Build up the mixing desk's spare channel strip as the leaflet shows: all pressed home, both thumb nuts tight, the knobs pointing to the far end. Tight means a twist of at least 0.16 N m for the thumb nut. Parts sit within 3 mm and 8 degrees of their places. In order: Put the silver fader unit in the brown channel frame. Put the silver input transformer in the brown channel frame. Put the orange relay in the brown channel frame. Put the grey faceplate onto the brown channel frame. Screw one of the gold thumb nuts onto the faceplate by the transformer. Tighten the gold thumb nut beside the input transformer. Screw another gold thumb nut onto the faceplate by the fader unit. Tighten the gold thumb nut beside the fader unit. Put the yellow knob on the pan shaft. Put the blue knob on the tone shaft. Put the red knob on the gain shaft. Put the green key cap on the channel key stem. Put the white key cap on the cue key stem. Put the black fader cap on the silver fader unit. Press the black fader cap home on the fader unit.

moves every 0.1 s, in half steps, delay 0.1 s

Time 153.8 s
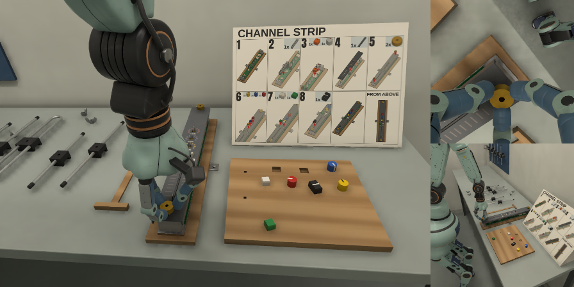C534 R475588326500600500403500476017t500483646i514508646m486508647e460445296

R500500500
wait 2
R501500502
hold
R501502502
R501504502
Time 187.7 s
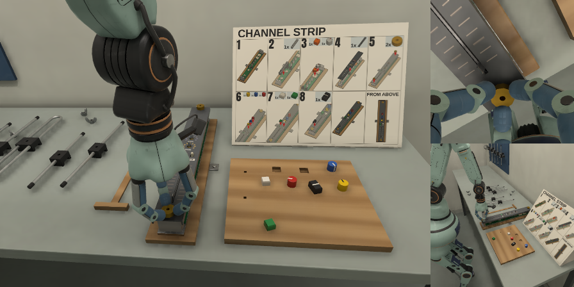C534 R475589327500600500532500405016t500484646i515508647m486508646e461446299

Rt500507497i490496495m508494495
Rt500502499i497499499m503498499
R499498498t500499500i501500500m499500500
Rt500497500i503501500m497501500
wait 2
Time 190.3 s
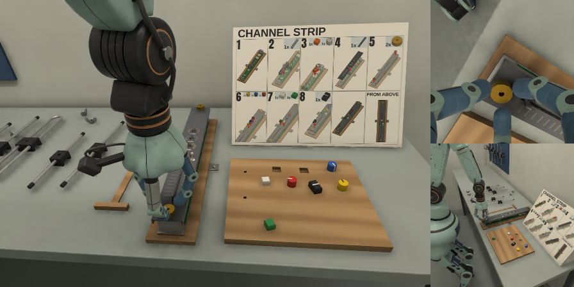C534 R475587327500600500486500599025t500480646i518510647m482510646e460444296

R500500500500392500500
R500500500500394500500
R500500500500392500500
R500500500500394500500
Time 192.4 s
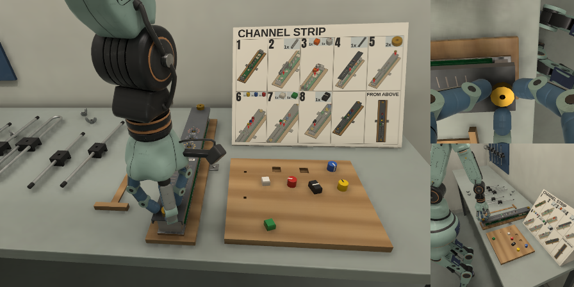C534 R475589327500600500437500422023t500481647i517509647m483510646e461446299

Rt500499500i500500499m504498500
Rt500503499i496498498m502498499
Rt500508496i490494494m508495495
Rt500511495i486492493m511493494
hold
Ri488492494m509494495
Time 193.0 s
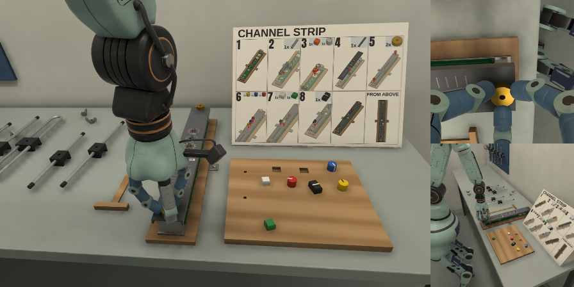C534 R475589327500600500437500422017t500483646i515509646m487508646e461446299

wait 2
R500500500500520500500
R500500500500542500500
R500500500500562500500
R500500500500574500500
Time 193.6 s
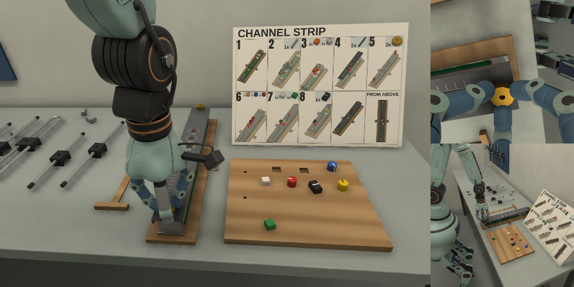C534 R475589327500600500418500442017t500483646i515508646m487508646e461446299

R500500500500582500500t500511495m510493494
R500500500500582500500t500512494i486491492m511492493
R499500498500582500500t500511495i488492493m510493494
R499500498500582500500t500512495i486491493m511492494
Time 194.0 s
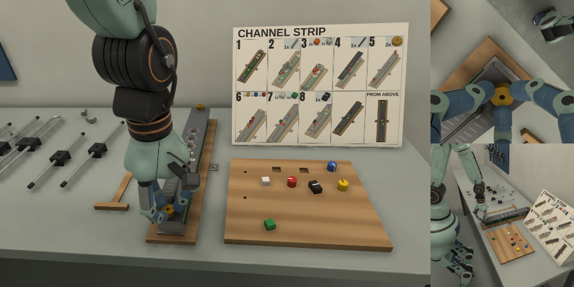C534 R475589327500600500400500500016t500483646i515508646m487508646e461446298

R499500498500582500500t500513494i485490492m513491493
R499500498500582500500t500514493i485490491m513491492
R499500498500580500500
R499500498500582500500
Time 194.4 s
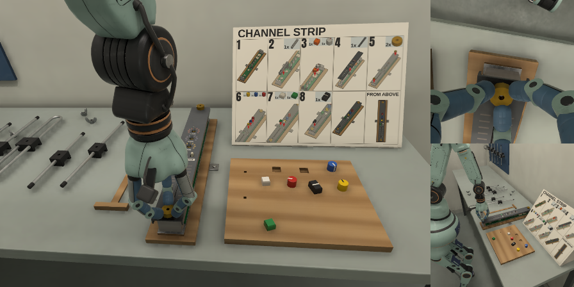C534 R475589327500600500418500557016t500483647i514508646m487508646e461445298

R499500498500582500500
R499500498500582500500
R499500498498580501500
R499500498498582501500
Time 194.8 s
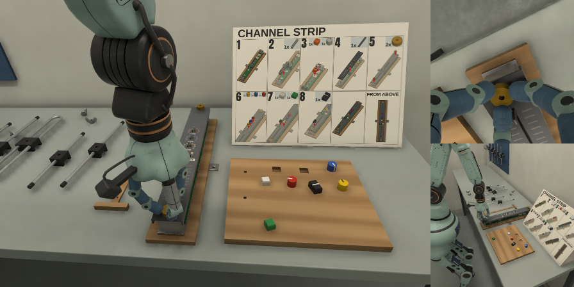C534 R475589327500600500466500594016t500484646i514508646m486508646e461446298

R499500498500582500500
R497500499500582500500
R497500499500582500500i486489491m514490491
R497500499500582500500
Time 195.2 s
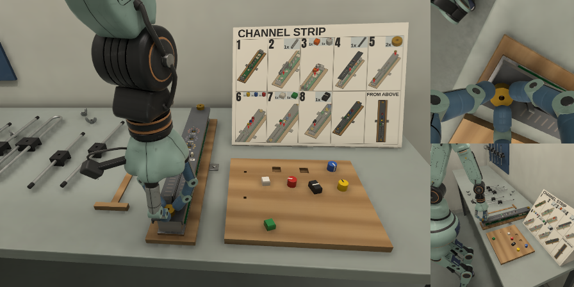C534 R475589327500600500526500596016t500484646i513508646m486508646e461446298

R497500499500582500500
R497500499500582500500
R497500499500582500500
R497500499500580500500
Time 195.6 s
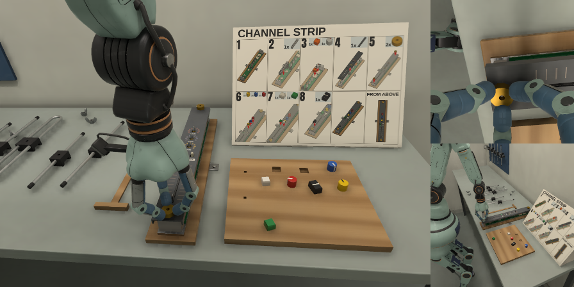C534 R475589327500600500572500569016t500484646i513508646m486508646e461446298

R497500499501580502500
R497500499501582502500
R498500501500582500500t500513494i487488492m514489491
R498500501500582500500
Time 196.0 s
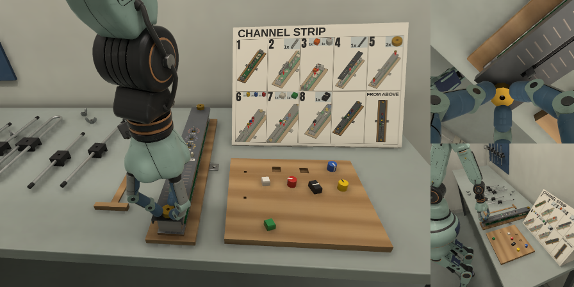C534 R475589327500600500600500507016t500484646i514508646m487508646e461446298

R498500501500580500500
R498500501500584500500
R498502501500582500500
R498502501500582500500
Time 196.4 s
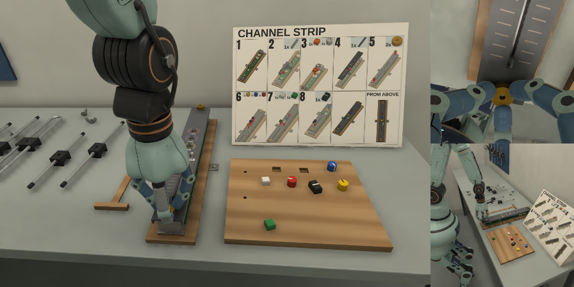C534 R475589327500600500590500455016t500484646i515508647m487508646e461446298

R498500501500582500500
R499500503500578500500
R498500501500566500500i485489491m512489492
R498500501500552500500
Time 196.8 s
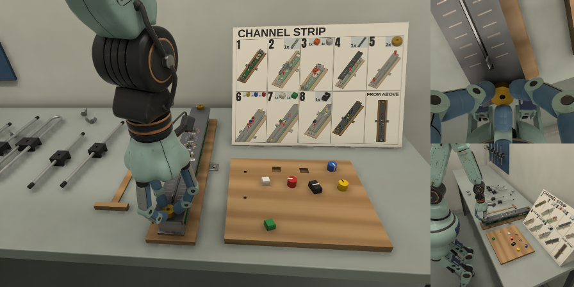C534 R475589327499600500545500411016t500484646i515507647m488508645e461446298

R498500501500530500500
hold
hold
Rt500510495i488492493m508492494
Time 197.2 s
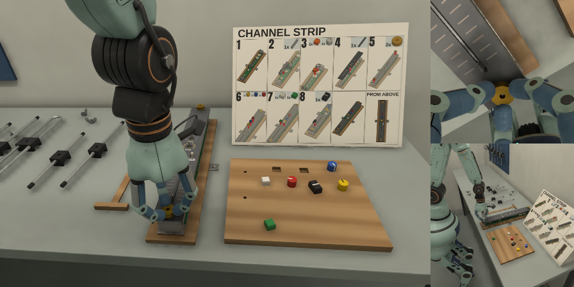C534 R475589327499600500532500405016t500484646i516507647m488508645e461445298

Rt500503498i496497498m503497498
R499498503t500499500i501500500m499501500
Rt500497500i502501500m497502500
Ri502501500
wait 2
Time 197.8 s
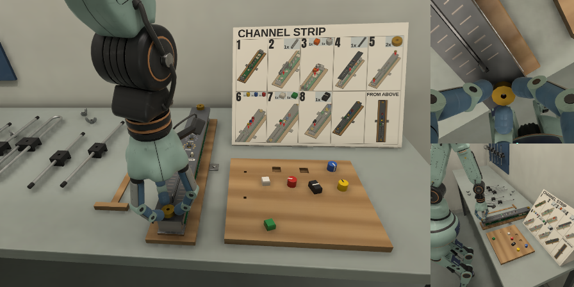C534 R475589327499600500533500406023t500480646i519509647m485510645e461445298

R502498499
R502498499500496500500
R500498500500476500500i500501500m499500501
R498498501500450500500t500499500m498500501
R498500501500426500500i499501499m498500501
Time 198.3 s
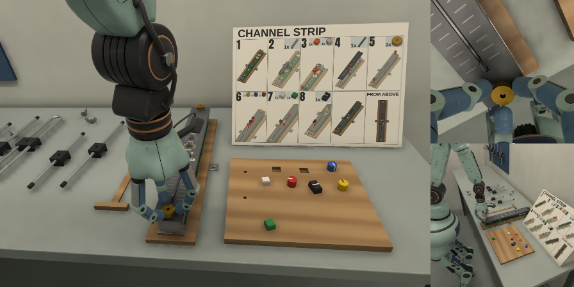C534 R475589327500600500545500410024t500480646i519509647m484510646e461445298

R500500500500408500500
R500500500500400500500
R500500500500404500500
R500500500500416500500m499500500
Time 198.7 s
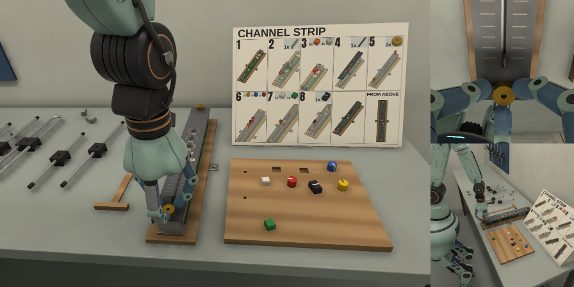C534 R475588327500600500587500450024t500479646i518510646m483510646e461445298

R500500500500434500500
R502502499500464500500
R502506499
R500506500
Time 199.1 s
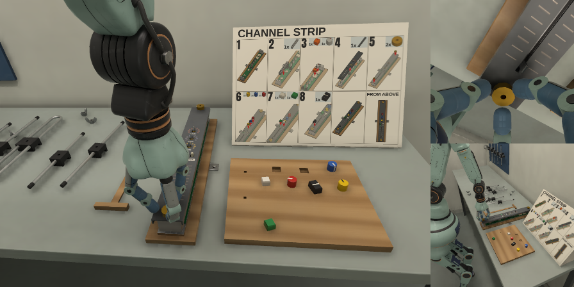C534 R475589327500600500600500497025t500479646i518510646m482510646e461445298

R500504500
hold
hold
hold
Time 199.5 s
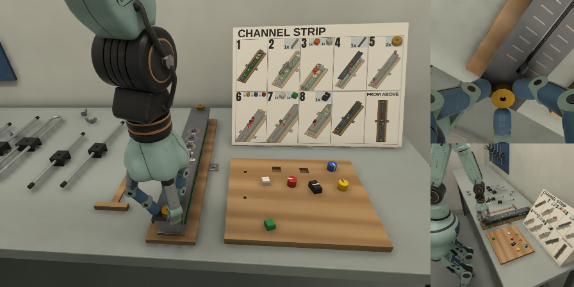C534 R475590327500600500600500496025t500479646i518510646m482510646e461446299

Rt500505500i496498500m503498500
hold
Rt500505500m504498500
Rt500499500i501501500m504498500
Rt500506498i493496497m506496497
Rt500515492i481489489m517490489
Rt500519490i477487485m521488486
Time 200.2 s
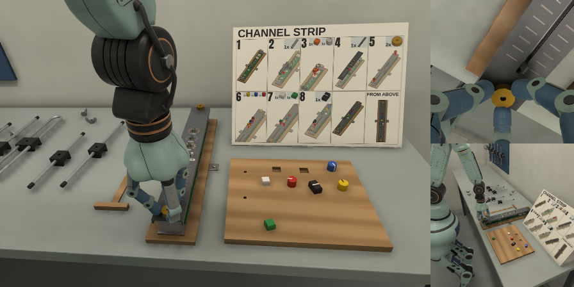C534 R475590327500600500600500496018t500483647i515508646m486508646e461446299

Ri478488486
hold
hold
R499500498500512500500
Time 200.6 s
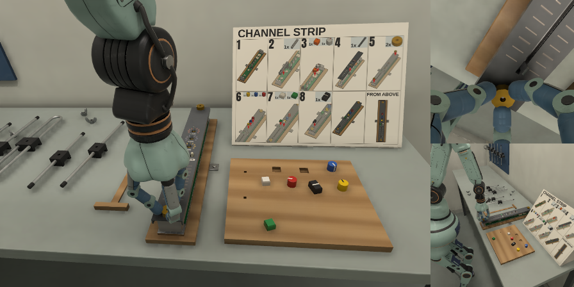C534 R475590327500600500600500496016t500485646i514507646m486508646e461446299

R499500498500524500500
R500500500500536500500
R500500500500546500500
R500500500500548500500i477492487m519486487
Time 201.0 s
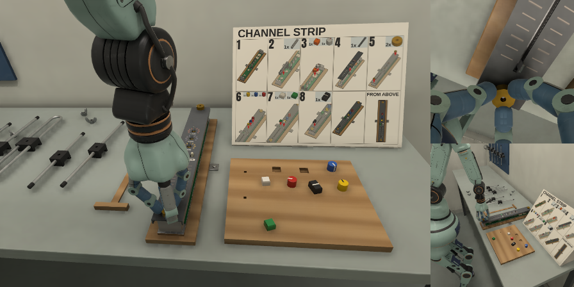C534 R475590327500600500597500476016t500485646i515506646m487510646e461446299

R500500500500548500500
R500500500500548500500
R500500500500550500500i476493487m518484487
R500500500500550500500
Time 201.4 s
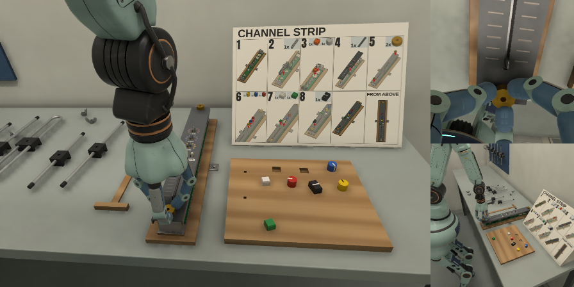C534 R475590327500600500582500442016t500485646i515505646m487510646e461446299

R500500500500550500500
R500500500500548500500t500517491i474493485m519483485
R500500500500550500500t500519489i471492482m522481482
R500500500500548500500t500522487i469491479m524479479
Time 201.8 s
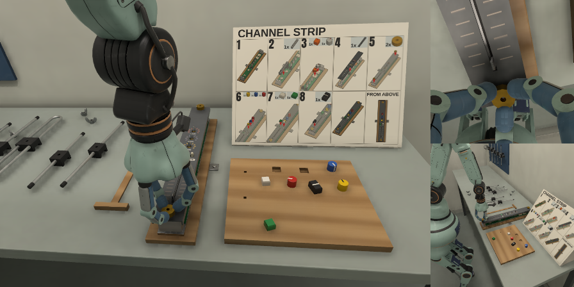C534 R475590327500600500556500417015t500485646i515505646m487510646e461446299

R497500499500548500500t500523486i467491478m525478478
R499500498500542500500
R499498498500532500500
R499498498500518500500i466493479m524476479
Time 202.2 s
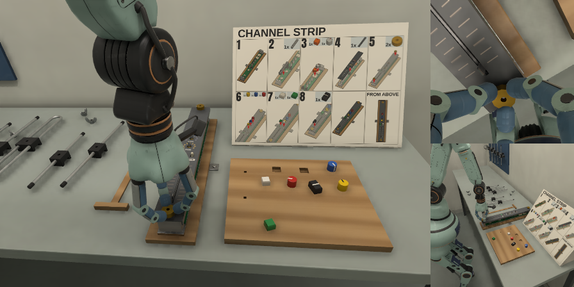C534 R475590327500600500526500403015t500486645i516504645m488511645e461446299

hold
Rt501522487i465495478m523475478
hold
Rt501517491i472493484m521482484
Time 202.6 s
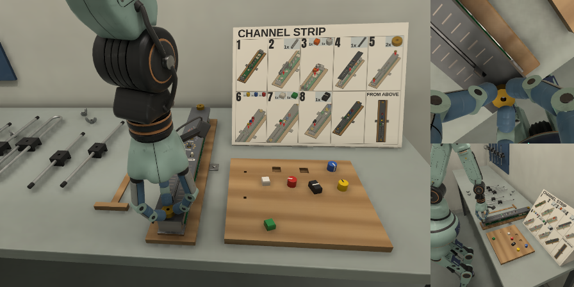C534 R475590327500600500521500402015t500486645i515504645m488511645e461446299

Rt500506497i490498496m507492496
R499502498t500498501i502501501m499501501
R497498499t500493502i503502501m497503501
R497490499500496500500
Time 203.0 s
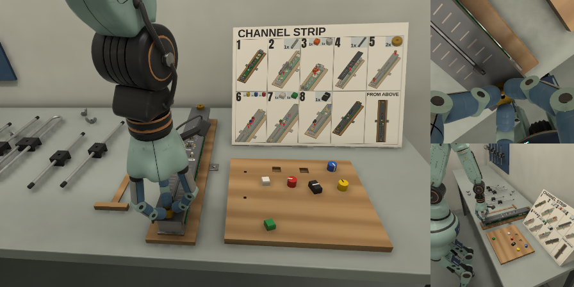C534 R475588327500600500521500402013t500488644i515503645m489511645e461445297

R498492501500474500500
R500496500500448500500t500497501i501503501m498499501
R500498500500424500500t500497501i501504501m497498501
R500498500500408500500i500504501
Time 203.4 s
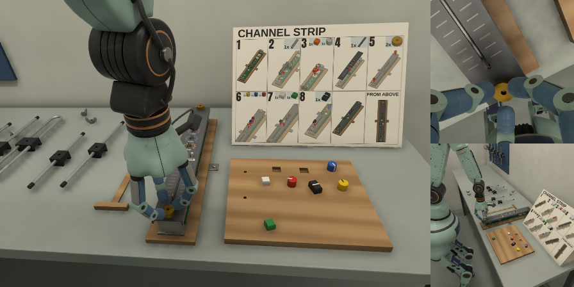C534 R475587327500600500553500415020t500482646i517506646m485511646e460444296

R500500500500400500500m498499500
R500500500500398500500i500502500
R500500500500400500500t500499500m499500500
R500500500500398500500
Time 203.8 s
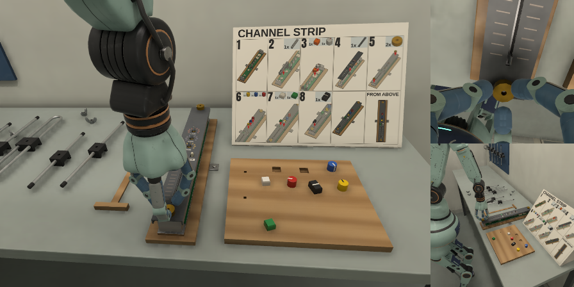C534 R475587327500600500597500475022t500481646i517509646m484510646e460444296

R500500500500400500500
R500500500500398500500
R501500502500400500500
R501500502500398500500
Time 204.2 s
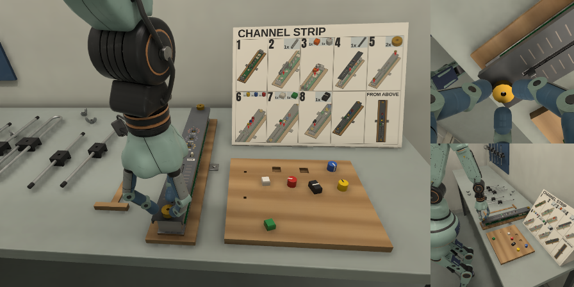C534 R475587327500600500588500548023t500480646i517510646m484510646e460444296

R500500500500398500500
R499500498500400500500
R500500500500398500500
R502500499500400500500
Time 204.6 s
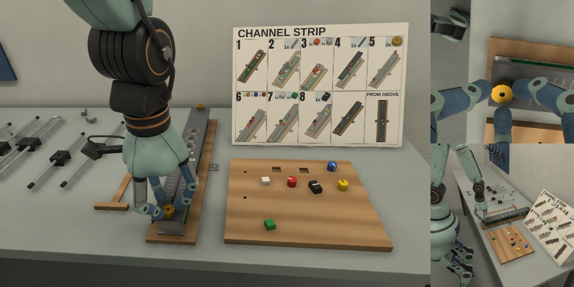C534 R475587327500600500530500595023t500480646i517510646m484510646e460444296

R502500499500400500500
R500500500500398500500
R500500500500398500500
R500500500500398500500
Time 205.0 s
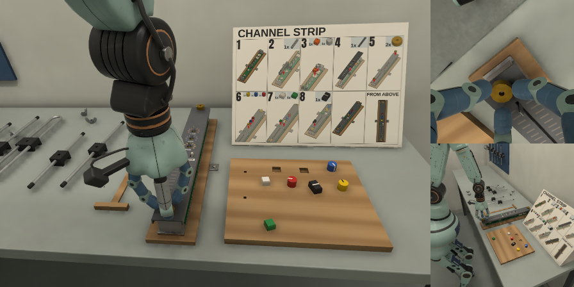C534 R475587327500600500456500590023t500480646i517510646m484510646e460444296

R500500500500400500500
R500500500499398498500
R500500500499398498500
R498500501500400500500
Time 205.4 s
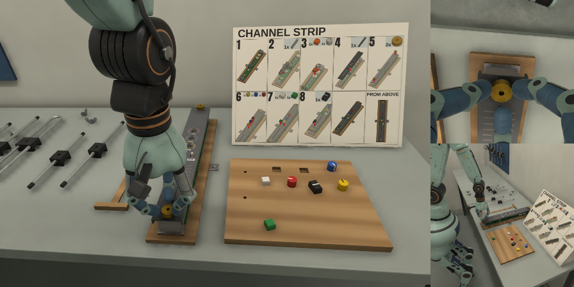C534 R475587327500600500407500535023t500480646i517510646m484510646e460444296

R498500501500398500500
R500500500500398500500
R502500499500400500500
R502500499500402500500
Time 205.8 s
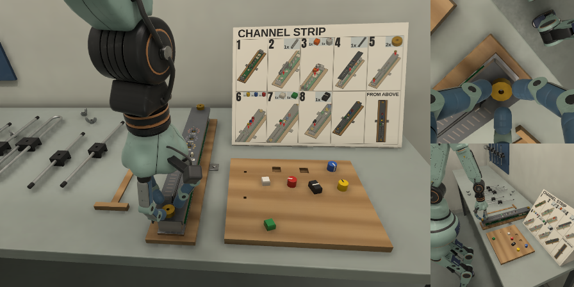C534 R475587327500600500408500461023t500480646i517510646m484510646e460444296

R500500500500416500500
R500502500500436500500
R500506500500462500500
R500510500
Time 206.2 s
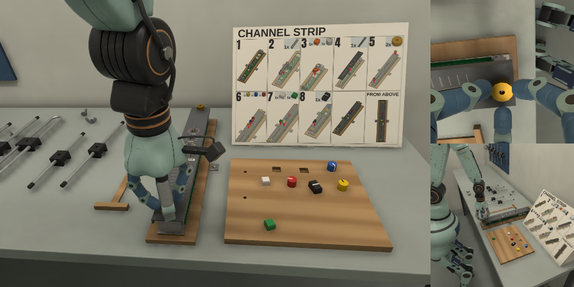C534 R475588327500600500437500422023t500480646i517510646m484510646e460445297

R500512500
R500510500
hold
hold
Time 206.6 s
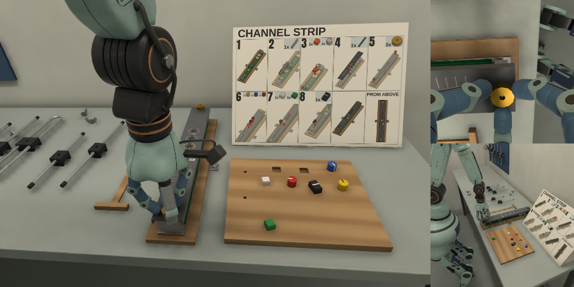C534 R475590327500600500437500422023t500480646i517510646m484510646e461446299

hold
Rt500504500i496498500m503497500
hold
Rt500504500m504497500
Rt500504499i495497498m505497498
Rt500513493i483490490m517491490
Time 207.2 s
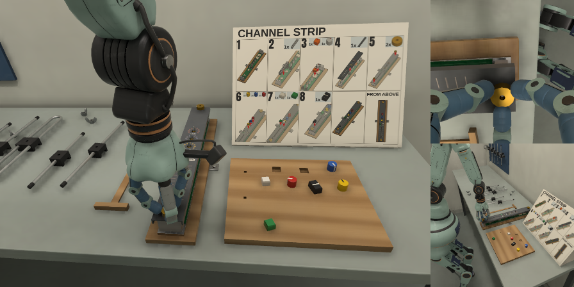C534 R475589327500600500437500422019t500483647i515509647m485508647e461446299

Rt500522487i473484480m527485480
Rt500524485i470483476m529483477
R499500498t500523486i471483477m528484478
Rt500522487m528486480
Ri471482477m528488481
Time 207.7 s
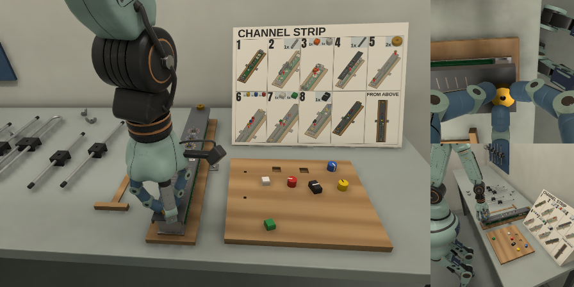C534 R475590327500600500437500422014t500485645i514508646m487504644e461446299

Rm527491483
Rt500516490i475485481m526490481
Ri474485480m527489480
R502506499500506500500
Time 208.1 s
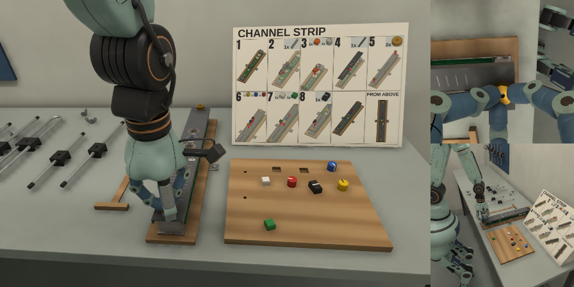C534 R475589327500600500437500422009t500489643i512507644m487503644e461445298

R502506499500516500500
R502506499500528500500
R502506499500538500500
R502506499500546500500
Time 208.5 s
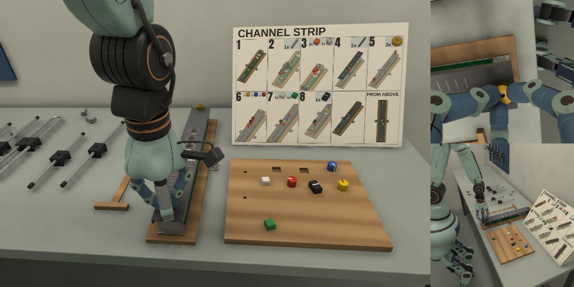C534 R475589327500600500424500435009t500489643i512506644m488503644e461445298

R502506499500548500500
R501508497500548500500
R501508497501548502500
R501508497501546502500
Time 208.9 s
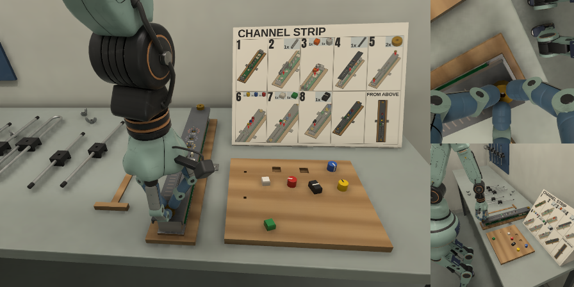C534 R475589327500600500407500464009t500489643i515504645m491506644e461445298

R503508496498548501500
R500508496498548501500
R500508496500548500500
R500508496500542500500
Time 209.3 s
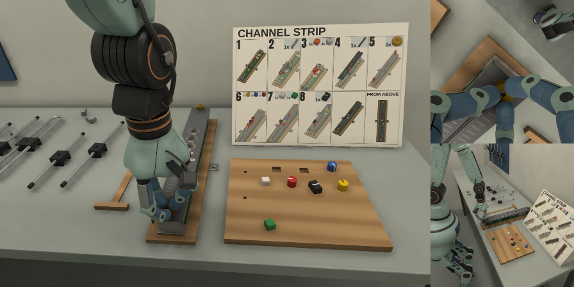C534 R475589327500600500400500497010t500489643i516502645m492508644e461445298

R500508496498536501500
R499508494498526501500
hold
hold
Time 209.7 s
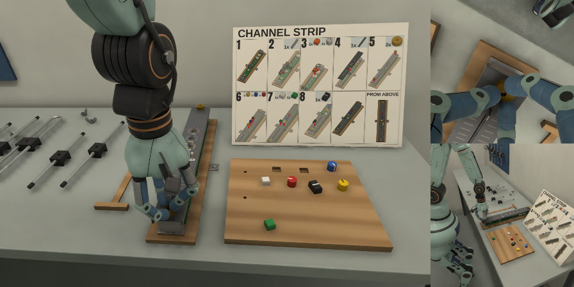C534 R475589328501600500401501514011t500489643i517501645m493509644e461445298

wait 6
R497506495t500515491i470490481m520484483
R497502495t500506497i481496490m510491492
R497498495t500493502i496505499m495499500
R497492495t500488504i503509502m488503503
R498486497t500487504i505510502m487503503
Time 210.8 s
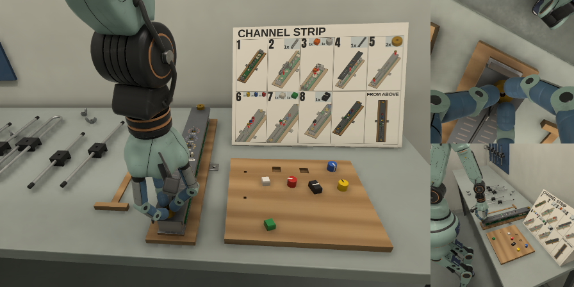C534 R475588327500600500401500515015t500484645i514505644m488509644e460445297

R499484498t500493502i506507502
R500488500m496501501
R500496500i501501500
Rm501500500
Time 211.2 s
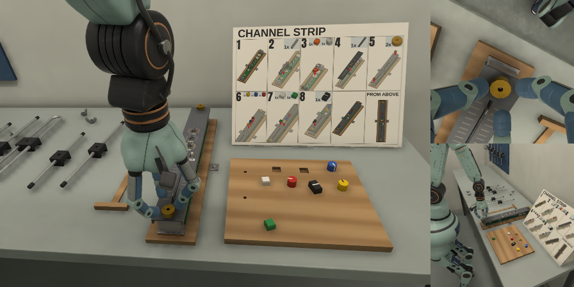C534 R475585327500600500401500515031t500477647i520512646m480512647e459444294

hold
R503500501
R514494501
R532490505
R553488509
